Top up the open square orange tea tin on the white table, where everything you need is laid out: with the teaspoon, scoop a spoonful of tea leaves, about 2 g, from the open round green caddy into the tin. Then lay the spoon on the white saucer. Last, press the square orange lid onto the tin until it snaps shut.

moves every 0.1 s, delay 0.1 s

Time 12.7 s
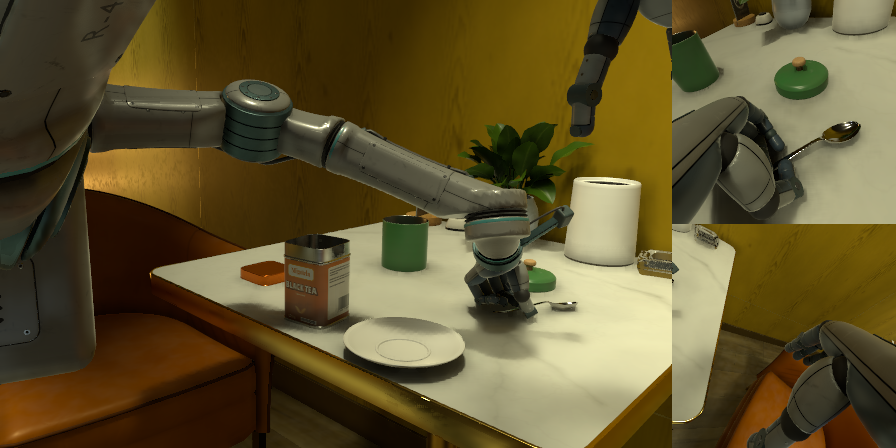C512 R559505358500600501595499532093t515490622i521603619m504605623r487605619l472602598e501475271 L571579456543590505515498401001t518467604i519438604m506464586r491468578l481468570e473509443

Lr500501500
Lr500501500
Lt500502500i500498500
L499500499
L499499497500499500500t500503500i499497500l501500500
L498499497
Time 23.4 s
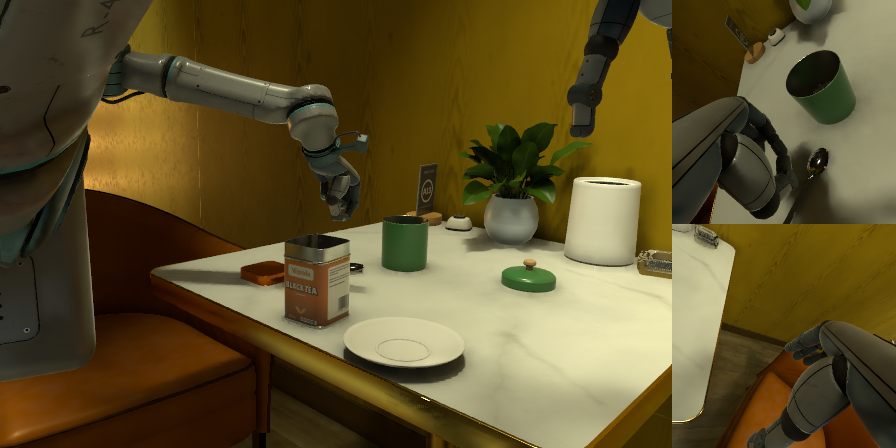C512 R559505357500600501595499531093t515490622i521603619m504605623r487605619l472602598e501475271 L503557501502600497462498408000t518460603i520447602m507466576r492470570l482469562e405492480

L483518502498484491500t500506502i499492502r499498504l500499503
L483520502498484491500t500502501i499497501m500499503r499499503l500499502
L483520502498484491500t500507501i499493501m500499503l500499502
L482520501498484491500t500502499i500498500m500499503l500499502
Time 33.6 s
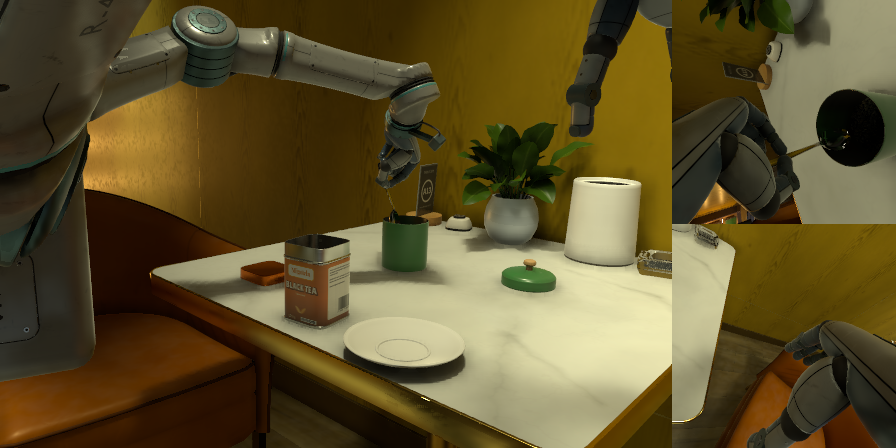C512 R559505358500600501595499531093t515490622i521603619m504605623r487605619l472602598e501475271 L524545520446581523449490415000t518462604i519446603m507467578r492470571l483470563e455486461

L504520497507499507500
L502518498504499504500
L500516499
L500513500499501498500
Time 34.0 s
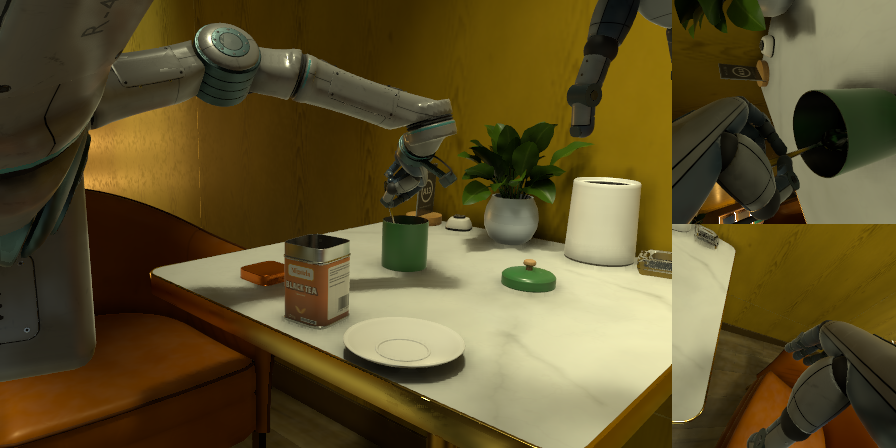C512 R559505358500600501595499531093t515490622i521603619m504605623r487605619l472602598e501475271 L525553519440575527450492414000t518462604i519446603m507467578r492470571l483470563e460492458

L501510500496501496500
L502507499492502492500
L503506498490502489500
L503504498489502488500
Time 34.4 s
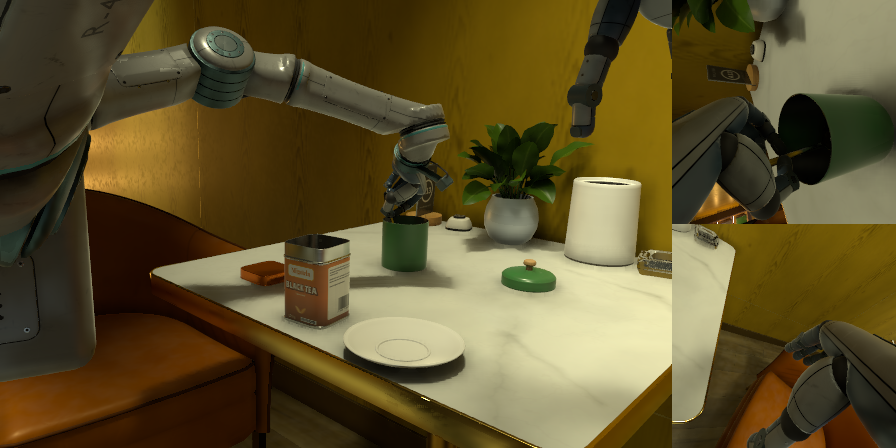C512 R559505358500600501595499531093t515490622i521603619m504605623r487605619l472602598e501475271 L526557518450584521447489416000t518461604i519446603m507467578r492470571l483470563e455491462

L503504498488502488500
L504504498488502488500
L505505498489501488500
L501503498490499488500
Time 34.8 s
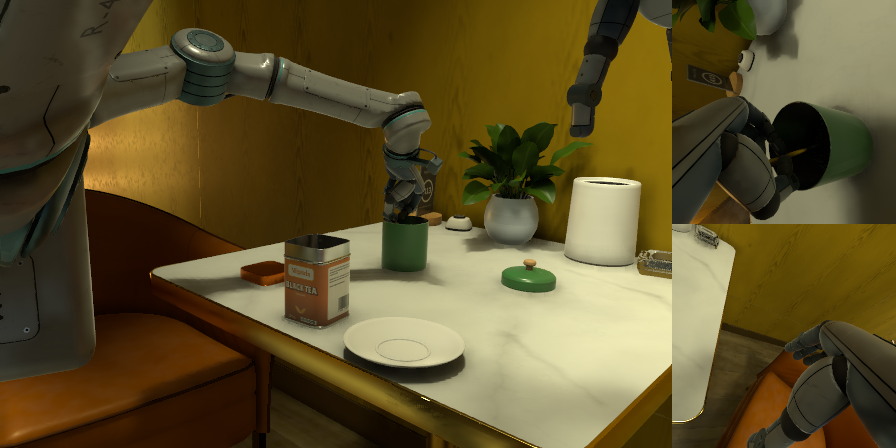C512 R559505358500600501595499531093t515490622i521603619m504605623r487605619l472602598e501475271 L528560517466594506443485420000t518461604i519446603m507467578r492470571l483470563e448492468

L497500500491496488500
L494497501492494487500
L492497501492492487500
L492496501493491488500
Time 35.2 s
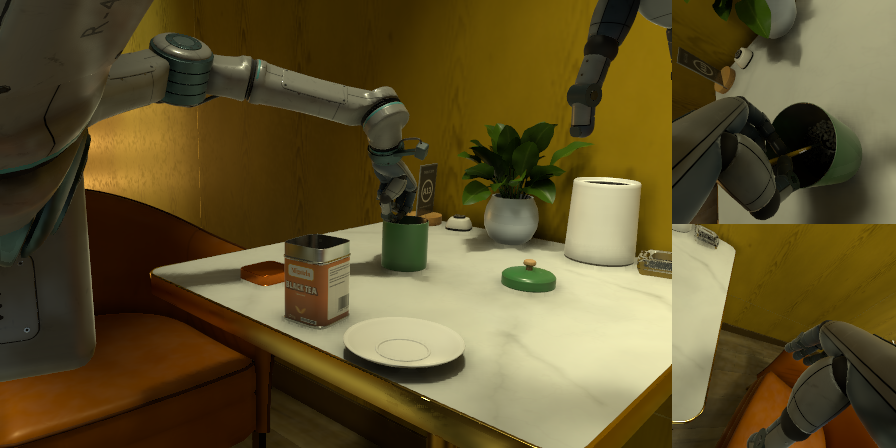C512 R559505358500600501595499532093t515490622i521603619m504605623r487605619l472602598e501475271 L527559516485599492447486417000t518461604i519446603m507467578r492470571l483470563e438492474

L492495501495489489500
L492495500495488489500t500497498i501503498
L492495499495488488500m500500499r500500498l501499500
L492496499496490487500e473507509
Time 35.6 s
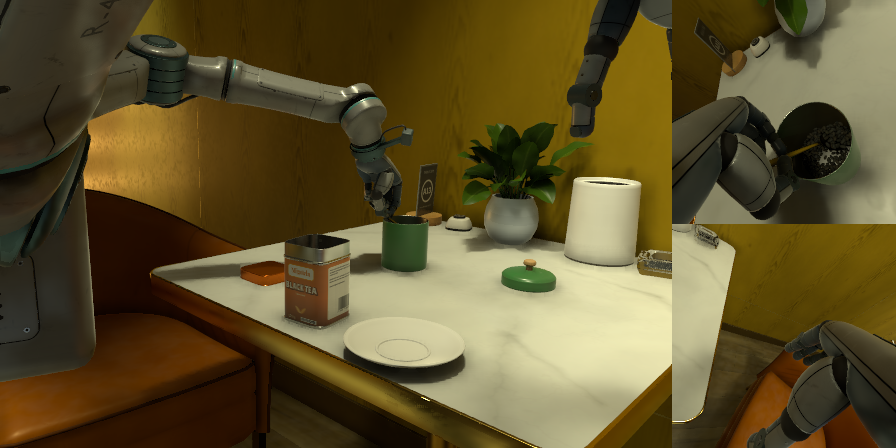C512 R559505358500600501595500531093t515490622i521603619m504605623r487605619l472602598e501475271 L524557516505599484460488409000t518461604i520446603m507467578r492470571l483469563e427492478

L492498499496491486500
L492499499496491486500
L492498498496491485500t500498499l500500501
L492497498496492484500m500500501
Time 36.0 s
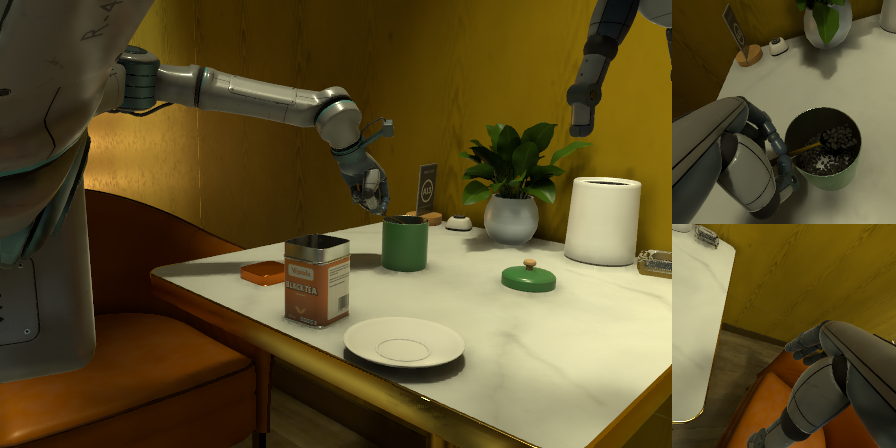C512 R559505358500600501595499532093t515490622i521603619m504605623r487605619l472602598e501475271 L521556515528594481470490405000t518462604i520446603m507467577r492470570l483469562e415496481

L493495499497493484500r500500499l500500502
L494493499498493484500t500497498
L493492498498494484500
L493486498499497487500
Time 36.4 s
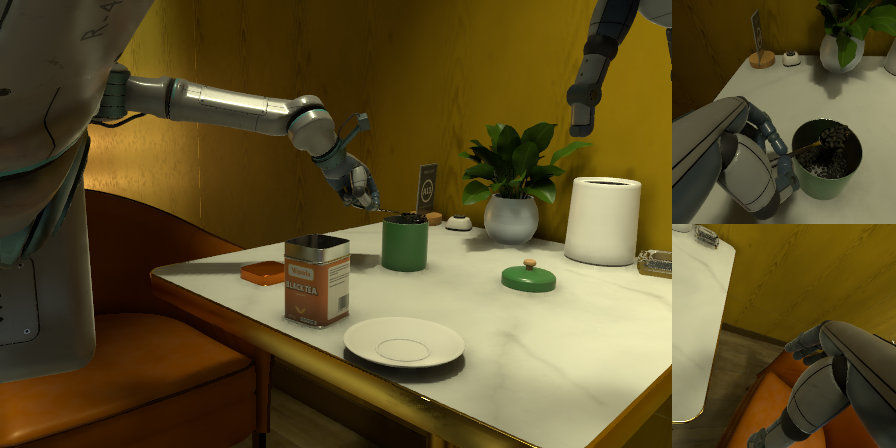C512 R559505358500600501595500532093t515490622i521603619m504605623r487605619l472602598e501475271 L519552515552583483478494403000t518462604i520446603m507467578r492470570l483469563e403501481

L492481498499498490500
L491483491499496493500
L489489482499493496500
L488494471500490498500
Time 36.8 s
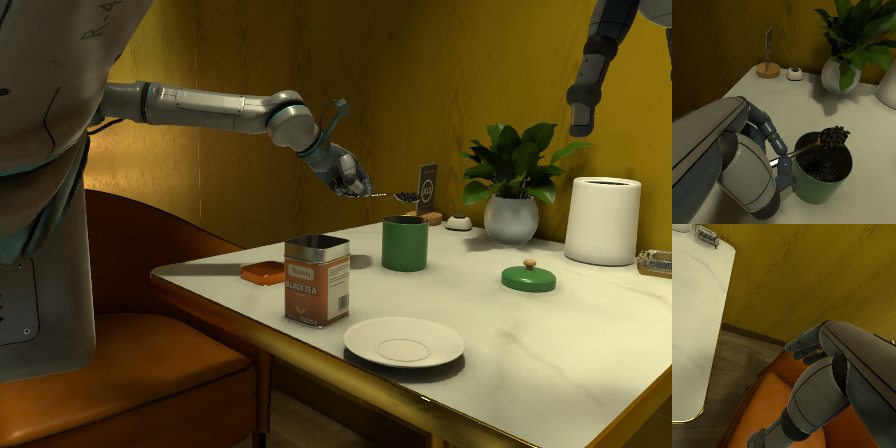C512 R559505358500600501595500531093t515490622i521603619m504605623r487605619l472602598e501475271 L515545511563577486484495401000t518462604i520446603m507467578r492470570l483469563e394503480

L487499463500486500500
L487500460500484501500
L487500459500484501500t500496497m500500499l501500500
L487500459500485500500i500503499m500500498r499501498l501500499
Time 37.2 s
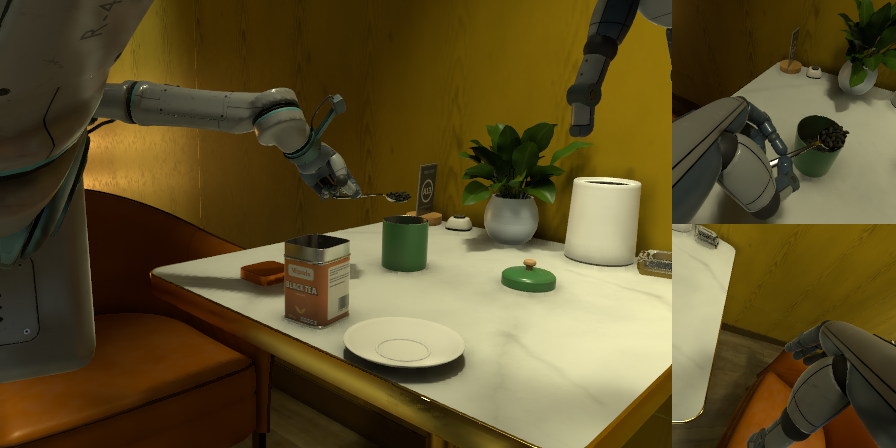C512 R559505358500600501595500531093t515490622i521603619m504605623r487605619l472602598e501475271 L510544494565576501507495400000t518462604i520446603m507467578r492470570l483469563e394502480

L488501459500485500500t500495497m500500497r499501496l501500498
L488500458500484501500i500504498m500500497l501500498
L489499458500484502500m500500497r500500496l501500498e535481500
L489500458500484502500
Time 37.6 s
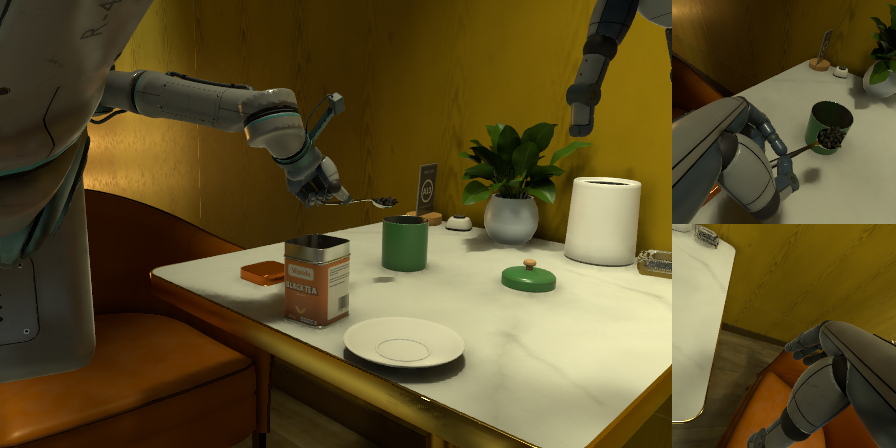C512 R559505358500600501595499531093t515490622i521603619m504605623r487605619l472602598e501475271 L504544477563576516530495405000t517462604i520446603m507467574r492471567l482469560e404496481

L488501458499484501500
L487500460500484501500
L487500460500484501500
L487500459500484501500
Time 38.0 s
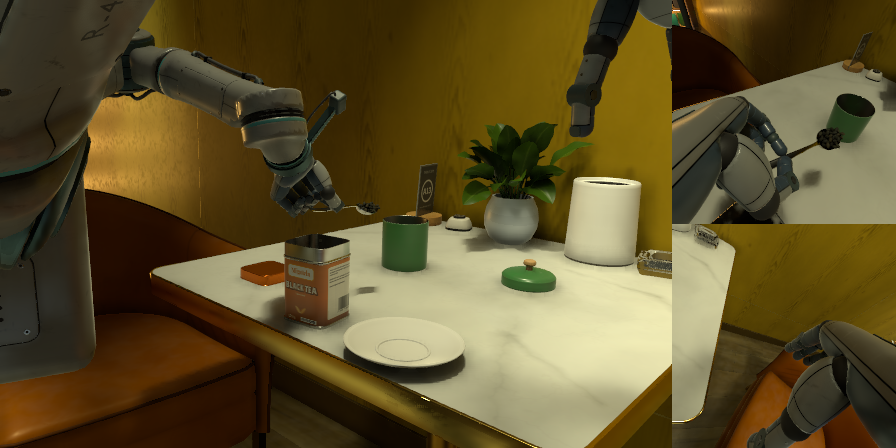C512 R559505358500600500595499531093t515490622i521603619m504605623r487605619l472602598e501475271 L499543459558576530552495414000t517462604i520446603m507467573r492471566l483470559e423485477

L487500460500484501500
L486500459499484502500
L486500459499484502500e541483471
L486500460499484501500e538483468
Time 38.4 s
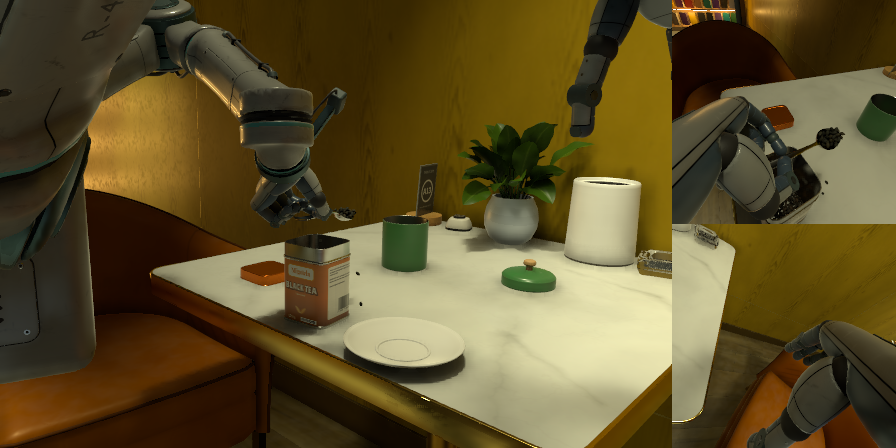C512 R559505358500600500595500531093t515490622i521603619m504605623r487605619l472602598e501475271 L492543442549576543570495429000t517462604i520446603m507467573r492471566l483470559e442478466

L487499461500484501500e533487469
L489499468500488501500e524493474
L493499477499491501500e516495481
L496500488
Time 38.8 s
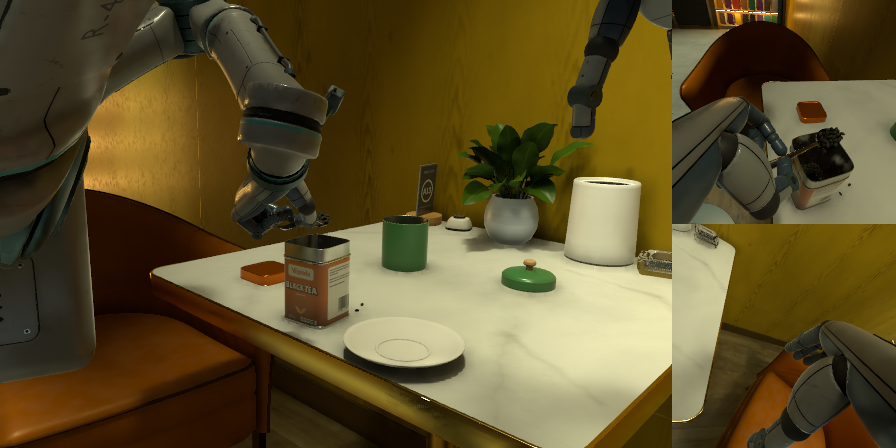C512 R559505357500600501595500531093t515490622i521603619m504605623r487605619l472602598e501475271 L488542429540576551582495444000t517462604i520446603m507467573r492471566l483470559e453473455

Li501502499
Lt501496497m500500501r499500500l501500502
Lm500500502r500500501
Li500502499l501499503
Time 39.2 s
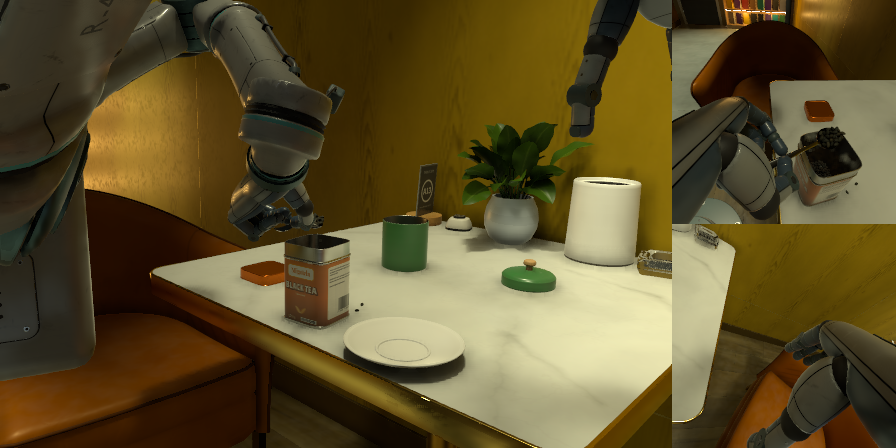C512 R559505358500600501595499531093t515490622i521603619m504605623r487605619l472602598e501475271 L487543428539577551583495445000t518462604i520446603m507467574r492471567l483470560e453473455

Lm500500503r500500502l501499503
hold
hold
Lt500497498
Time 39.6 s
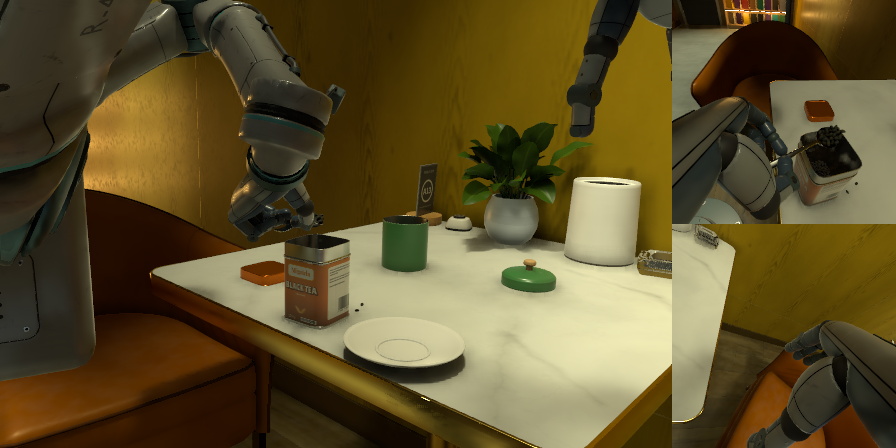C512 R559505358500600501595499531093t515490622i521603619m504605623r487605619l472602598e501475271 L487543428539577551583495444000t518462604i520446603m507467577r492471569l483469562e453474455

hold
Lm500500501
Lr499500500l501500502
hold
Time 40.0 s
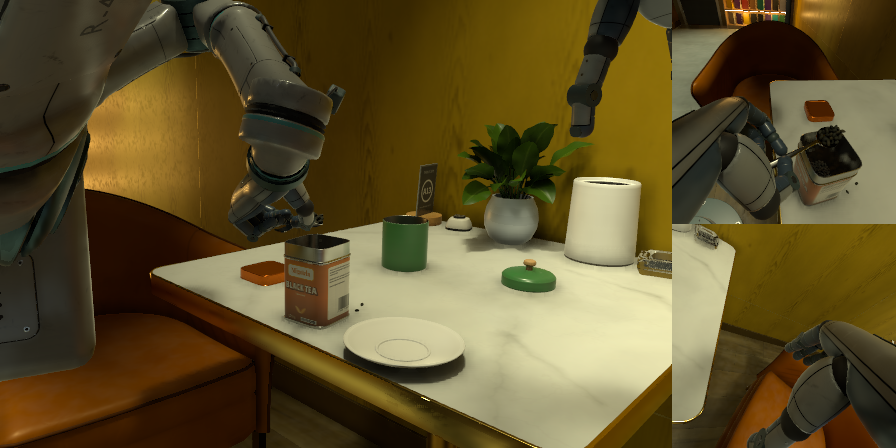C512 R559505358500600501595499531093t515490622i521603619m504605623r487605619l472602598e501475271 L487543428539577551583495444000t518462604i520446603m507467578r492471569l483469562e453474455

hold
hold
hold
hold
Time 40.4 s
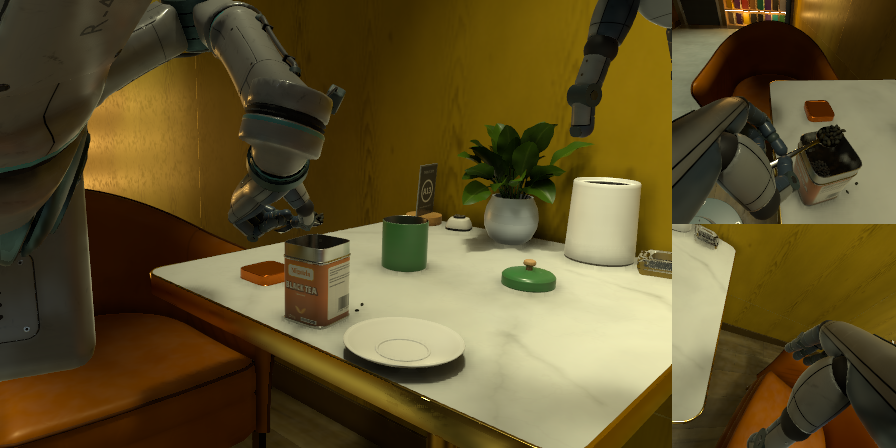C512 R559505358500600501595499531093t515490622i521603619m504605623r487605619l472602598e501475271 L487543428539577551583495444000t518462604i520446603m507467578r492470570l483469563e453474455

hold
L500500500502501500500
L500500500502502500500
L500499500500503502500e497493497
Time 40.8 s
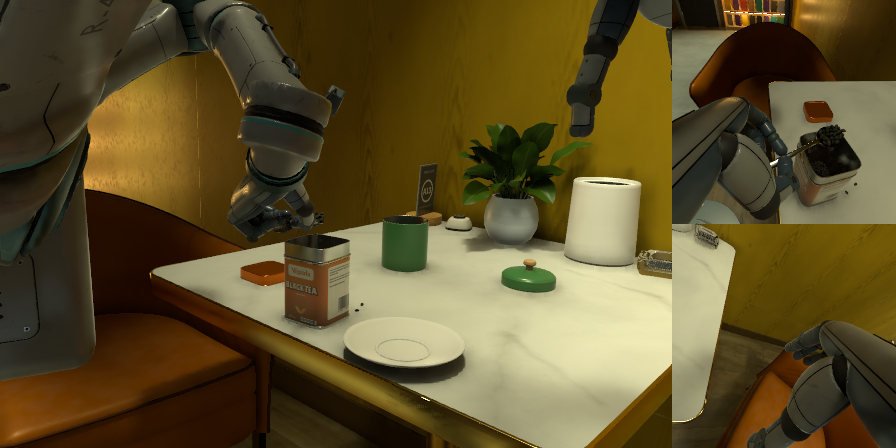C512 R559505358500600501595499531093t515490622i521603619m504605623r487605619l472602598e501475271 L487543428539576552582496443000t518462604i520446603m507467578r492470570l482469563e454473454

L501499501497504506500e494492499
L501498502493504510500e491491502
L502498503489503512500e489493505
L502497503488502513500
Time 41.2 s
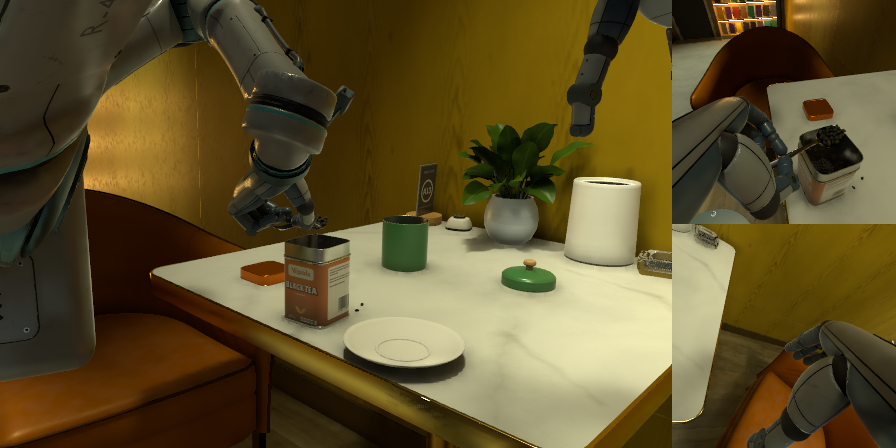C512 R559504358500600501595499531093t515490622i521603619m504605623r487605619l472602598e501475271 L488542428531585542579501439000t518462604i520446603m507467578r492470570l482469563e450469455

L501497503489502514500
L502496503490504514500
L502496504490505514500
L502495505491506515500
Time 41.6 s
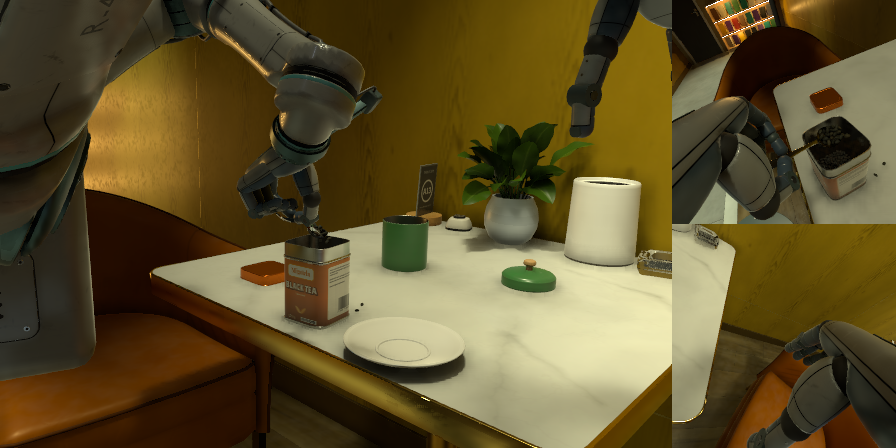C512 R559505358500600501595499531093t515490622i521603619m504605623r487605619l472602598e501475271 L488541429514596525575507434000t518462604i520446603m507467578r492470570l482469563e446468456

L502494505491506515500
L503495505491506514500
L503495506491507513500
L503495507490506512500
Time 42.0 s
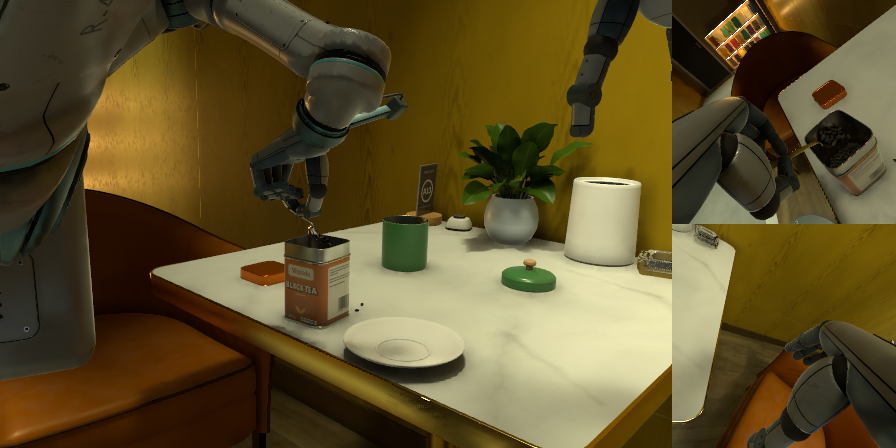C512 R559505358500600501595499531093t515490622i521603619m504605623r487605619l472602598e501475271 L488539431494599511566512426000t518462604i520446603m507467578r492470570l482469563e445465455

L504494508488505512500
L504494509487505511500
L505494510486505510500
L504494510486504509500
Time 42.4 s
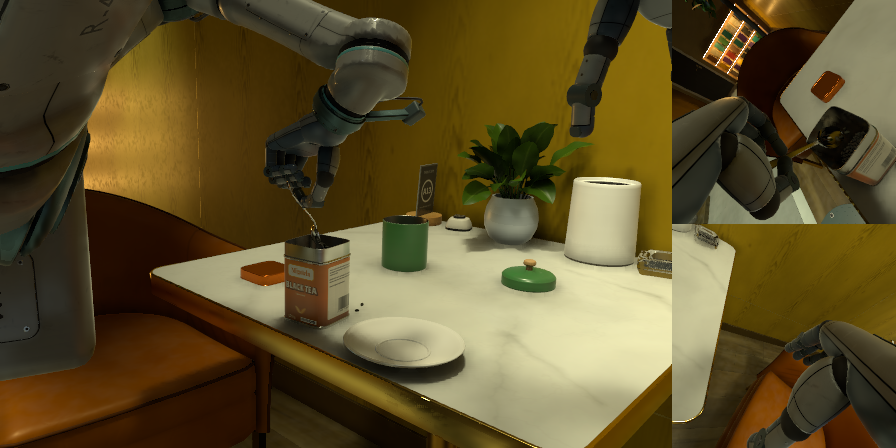C512 R559505358500600501595499531093t515490622i521603619m504605623r487605619l472602598e501475271 L489536434478597492558507419000t518462604i520446603m507467578r492470570l482469563e443463454

L504494509487504508500
L503495506491503506500
L501496503496501503500
L499495497502500499500
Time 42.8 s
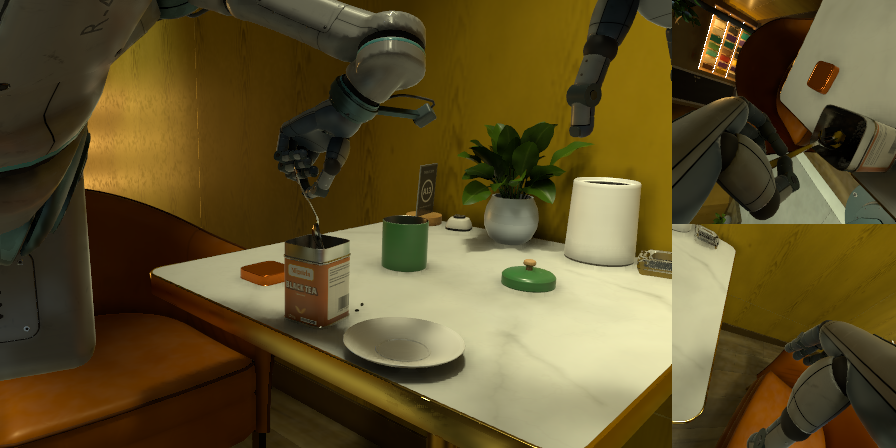C512 R559505358500600501595499531093t515490622i521603619m504605623r487605619l472602598e501475271 L490534437468593479555500416000t518462604i520446603m507467578r492470570l482469563e442462454

L497494493508499496500
L495492489512498493500
L494490489514498492500
L497490496513500492500e494486487
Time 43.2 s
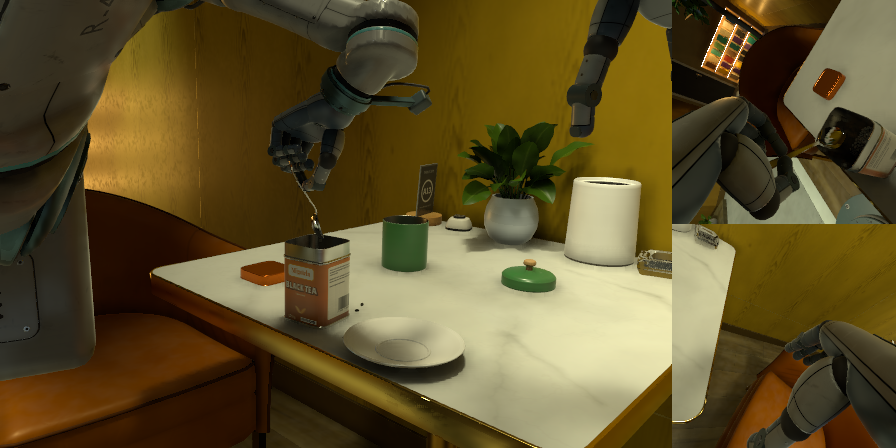C512 R559505358500600501595500531093t515490622i521603619m504605623r487605619l472602598e501475271 L488531433477597494557508418000t518462604i520446603m507467578r492470570l482469563e441459451

L502491506509504493500
L507491523504510495500
L512492539499514496500
L514494547497516496500
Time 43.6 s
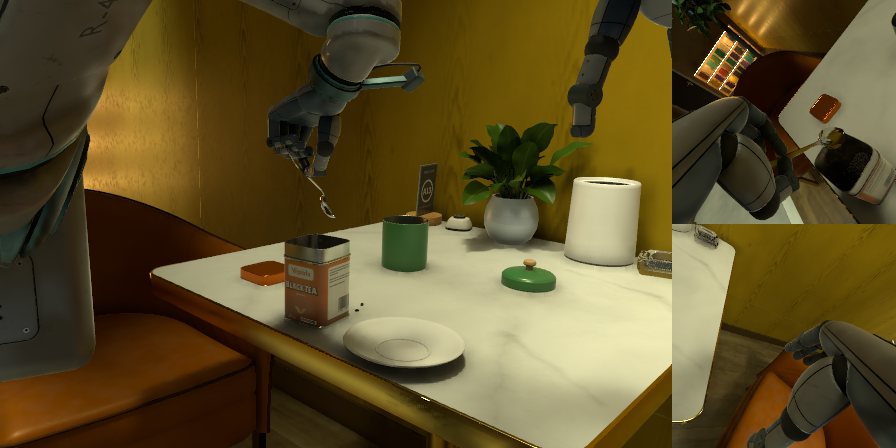C512 R559505357500600501595499531093t515490622i521603619m504605623r487605619l472602598e501475271 L492527443486599503547510412000t518462604i520446603m507467578r492470570l482469563e435455451

L515496548497518497500
L516498548496518497500
L516500546496518497500t501496497i501503498m500500499r500500498l501500500
L516503546496518497500t501495497i501504498m500500498r500500497l501500499
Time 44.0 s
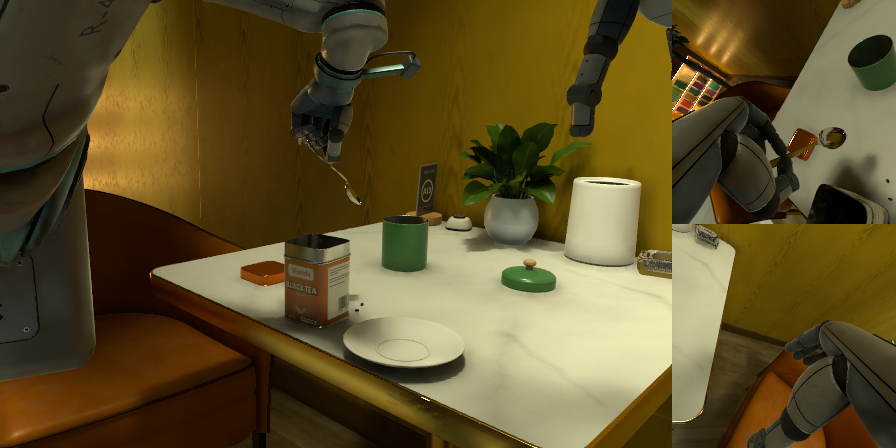C512 R559505357500600501595499531093t515490622i521603619m504605623r487605619l472602598e501475271 L498526463491600500522502402000t518462604i520446603m507467578r492470570l482469563e426459460

L516504547496518498500m500500497l501500498
L516503547496517498500m500500497r500500496l501500498
L518503548496517498500m500500497l501500498
L517504547496518498500r500500497
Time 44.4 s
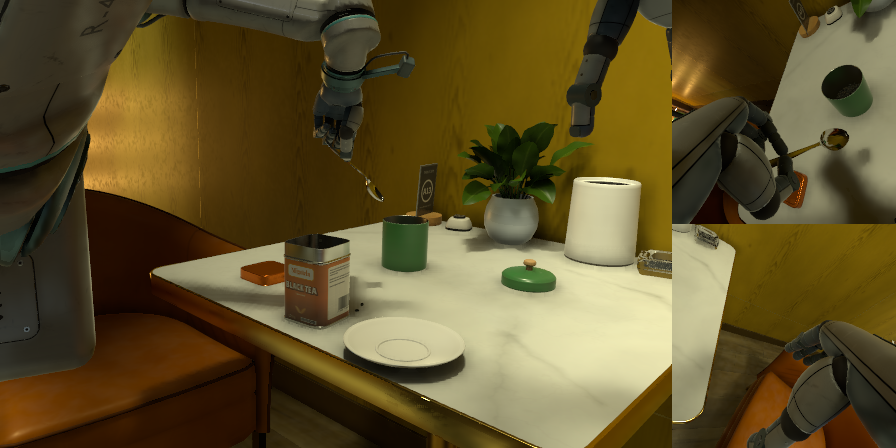C512 R559505358500600501595499531093t515490622i521603619m504605623r487605619l472602598e501475271 L506527484493600495496495400000t518462604i520446603m507467574r492471567l483470560e421466467

L516504547496518499500
L517505549495518499500
L518508548495517499500
L518511547496517499500
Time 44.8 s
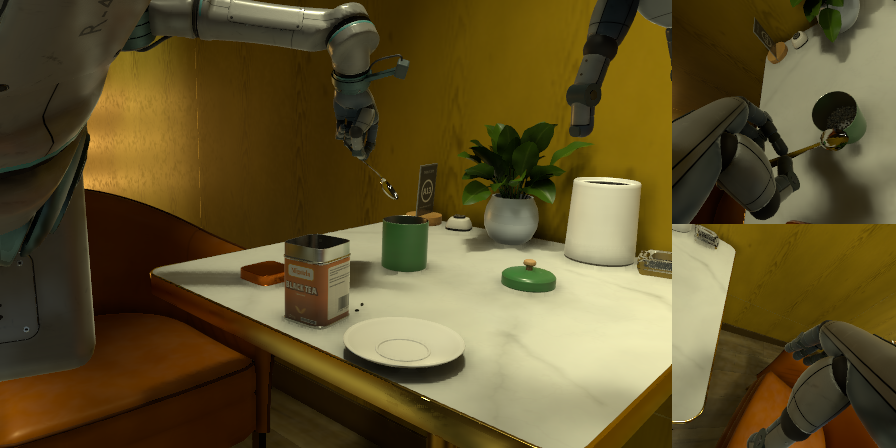C512 R559505358500600501595499531093t515490622i521603619m504605623r487605619l472602598e501475271 L513530505491599490469487406000t518462604i520446603m507467573r492471566l483470559e422474472

L516512543496516499500
L511509533497512500500
L507506521498508500500
L504502509
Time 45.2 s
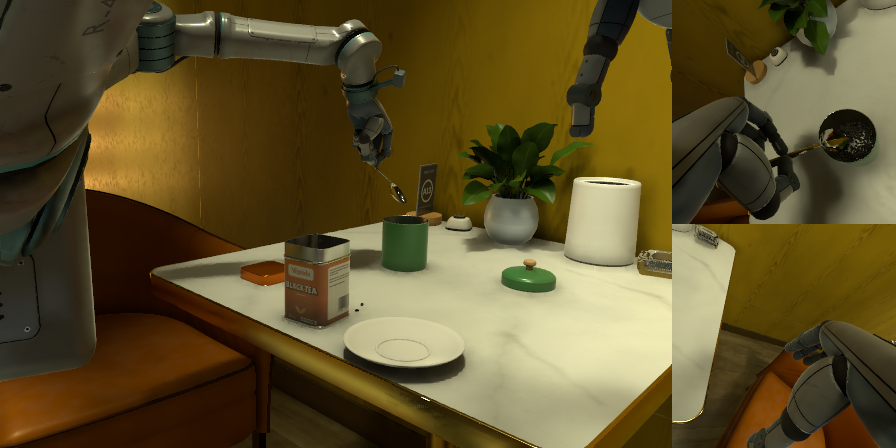C512 R559505358500600501595499531093t515490622i521603619m504605623r487605619l472602598e501475271 L518533519489598486452482414000t518462604i520446603m507467573r492471566l483470559e429481473

L501501503500501499500i500503498
Lt501497498m500500501r499500500l501499502
L500500500501500499500m500500503r499500501l501499503
Lt500497498m500500504r499500502
